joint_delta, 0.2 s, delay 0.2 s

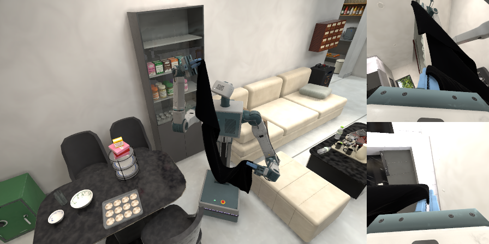R joints 106 3 90 53 -74 -76, 488 -109 1887, 51 74 43, -24 -36 90, 6. L joints 13 27 111 141 -57 -109, 521 203 1241, 17 -83 53, -72 -47 -52, 3. Torso joints 815. Camera 1448 114 2162, -79 -28 -55, -29 96 -8

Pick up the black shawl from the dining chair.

R368575627590503581501 L608578569430619567497
